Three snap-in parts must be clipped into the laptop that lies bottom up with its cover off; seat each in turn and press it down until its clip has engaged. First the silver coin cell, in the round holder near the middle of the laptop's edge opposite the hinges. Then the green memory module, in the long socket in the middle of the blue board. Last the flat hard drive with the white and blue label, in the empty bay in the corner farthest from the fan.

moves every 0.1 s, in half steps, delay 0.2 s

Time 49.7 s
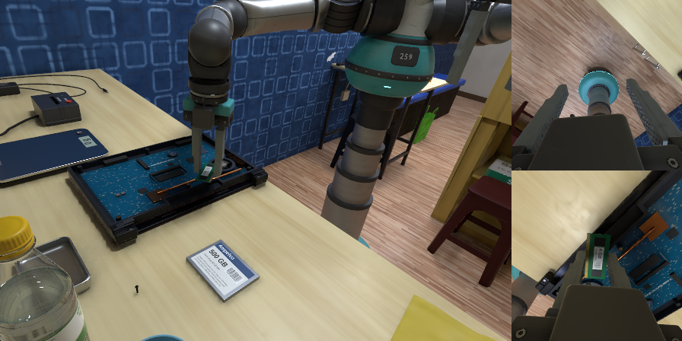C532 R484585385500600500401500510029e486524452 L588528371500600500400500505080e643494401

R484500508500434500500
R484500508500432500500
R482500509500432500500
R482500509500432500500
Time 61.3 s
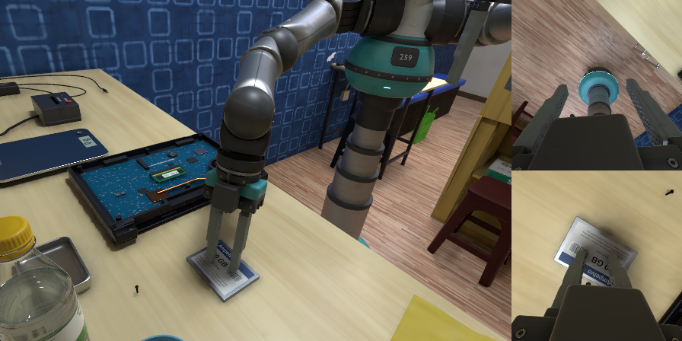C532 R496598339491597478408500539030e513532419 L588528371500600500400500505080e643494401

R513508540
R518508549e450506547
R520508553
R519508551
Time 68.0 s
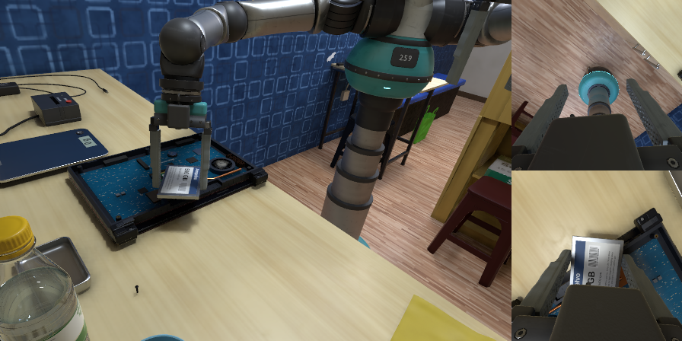C532 R472583369500596472400500501069e486524452 L588528371500600500400500505080e642494401

R406500549500568500500
R410500548500566500500e497490504
R413506546501554502500
R421512539501536502500
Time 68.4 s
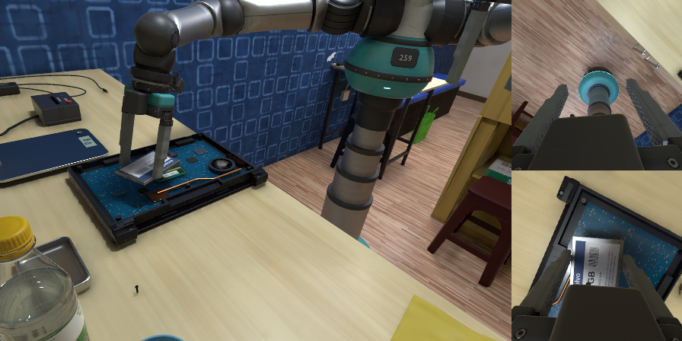C532 R451583380486596476414500551069e484522458 L588528371500600500400500505080e643494401

R444528530500518500500
R465536520
R485534510
R495526503
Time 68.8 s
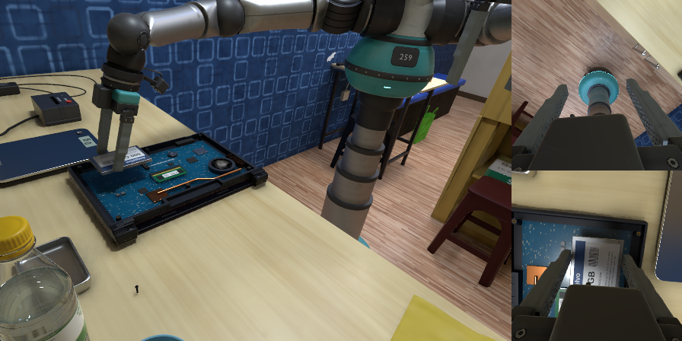C532 R435587389480596481433500574069e484523456 L588528371500600500400500505080e643494401

R498516501
hold
hold
hold
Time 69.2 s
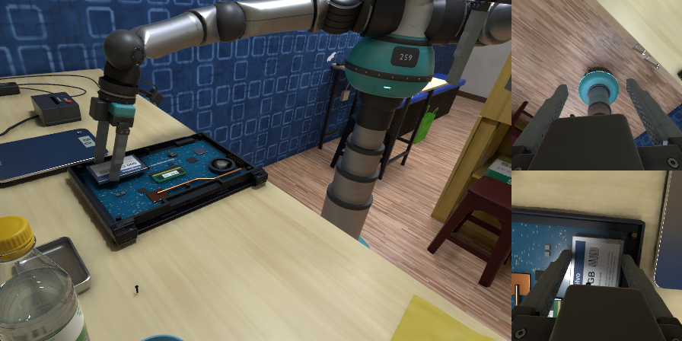C532 R432593390479596481433500574069e485525454 L588528371500600500400500505080e643494401

R503500501
R505502502
R504508503
R501512502
R500510500
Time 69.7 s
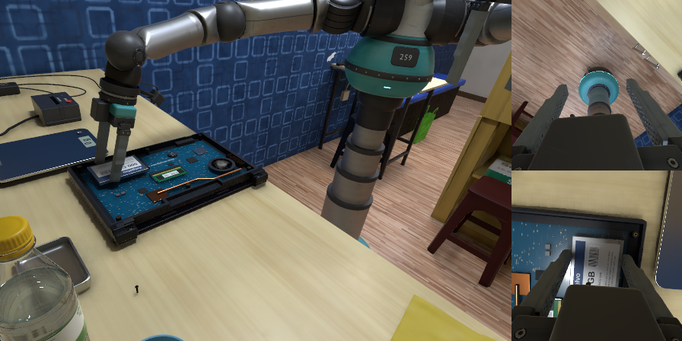C532 R433593390479596481433500574069e485525455 L588528371500600500400500505080e643494401

R499506498
hold
hold
hold
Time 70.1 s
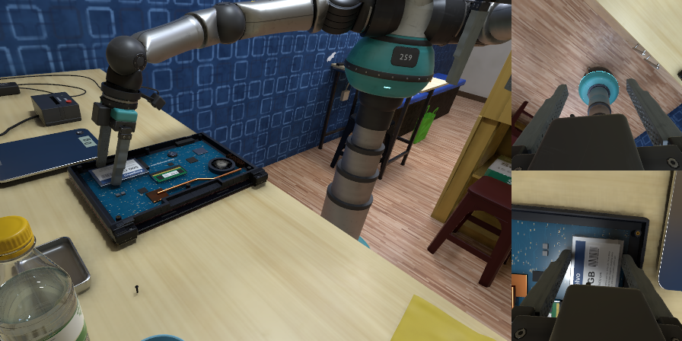C532 R433595390479596481433500574069e485526455 L588528371500600500400500505080e643494401

R502506499
R502510499
R502510499
hold
R502504499
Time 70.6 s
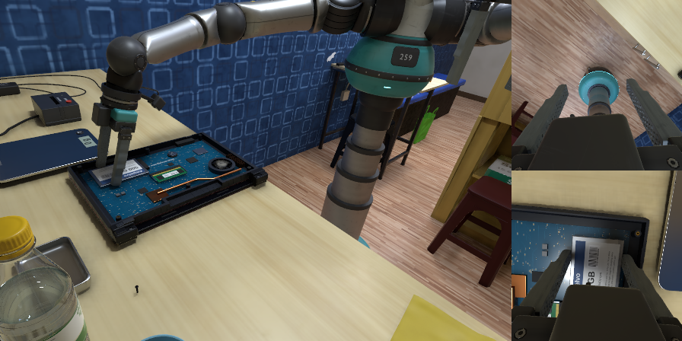C532 R433595390479596481433500574069e485526455 L588528371500600500400500505080e643494401

R502500499
hold
hold
R502500499502500499514
hold
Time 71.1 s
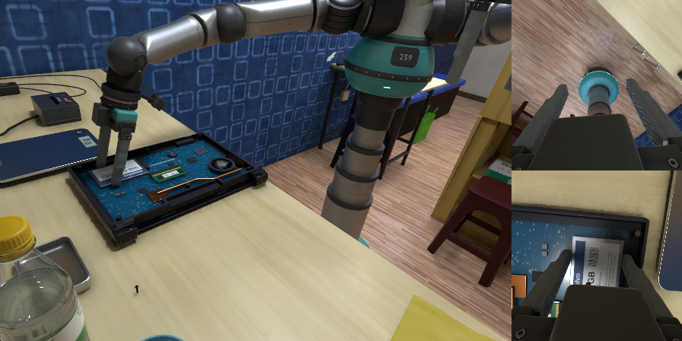C532 R433595390479596481433500574069e485526455 L588528371500600500400500505080e643494401

hold
hold
R500484500
R500456500
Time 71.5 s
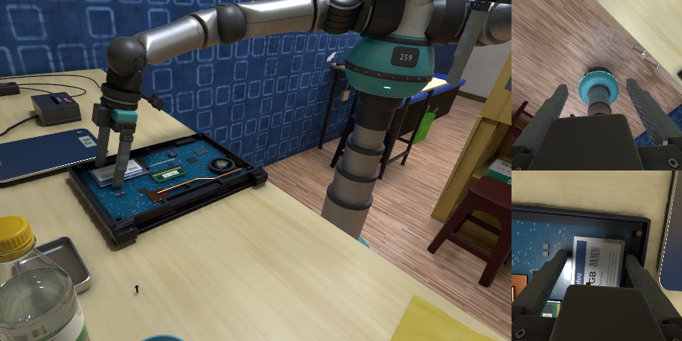C532 R433595390479596482433499574080e485526454 L588528371500600500400500505080e643494401

R512434510
R536422527
R556424541
R566438547
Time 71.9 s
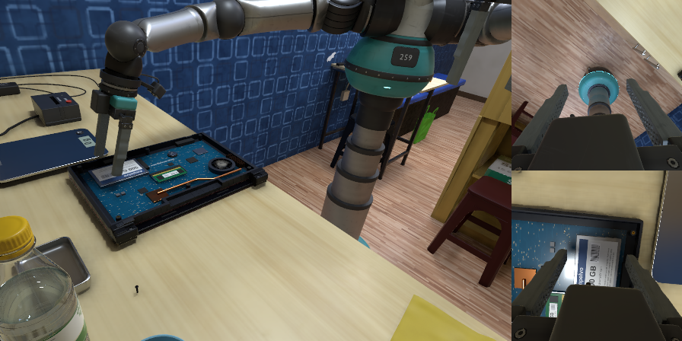C532 R433589390479596482433500574080e484522458 L588528371500600500400500505080e643494401

R564456544
R551468535
R532480524
R514492511
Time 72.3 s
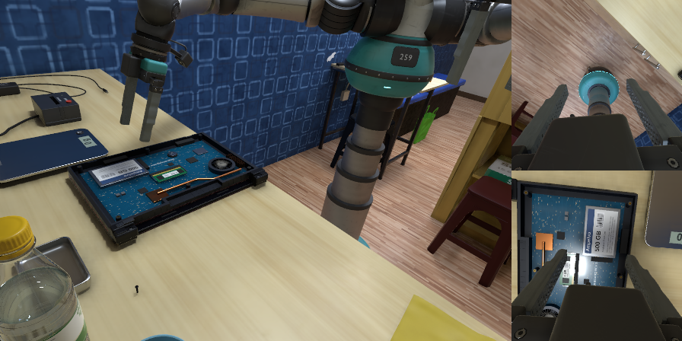C532 R447573400478596482433499574080e481511475 L588528371500600500400500505080e643494401

hold
hold
hold
hold
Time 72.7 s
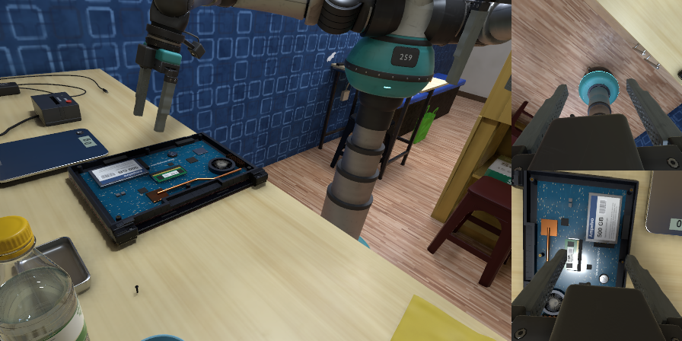C532 R451570403479596482433499574080e481508479 L588528371500600500400500505080e643494401

hold
hold
hold
hold
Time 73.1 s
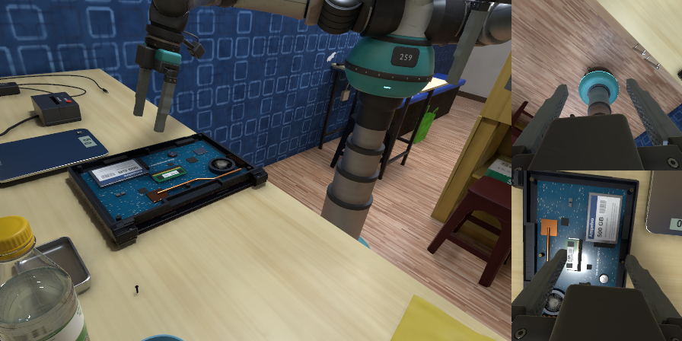C532 R451570403479596482433499574080e481509479 L588528371500600500400500505080e643494401

hold
hold
hold
hold
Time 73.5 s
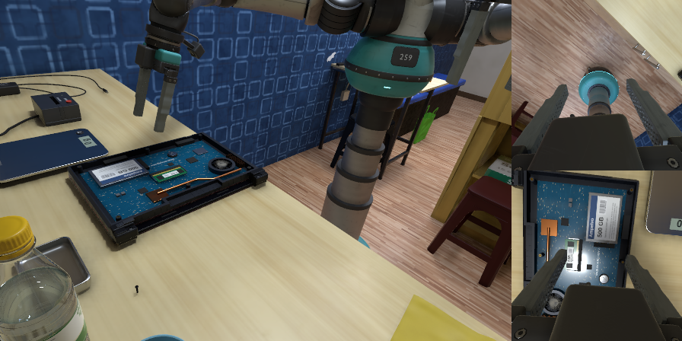C532 R451570403479596482433499574080e481509479 L588528371500600500400500505080e643494401

done
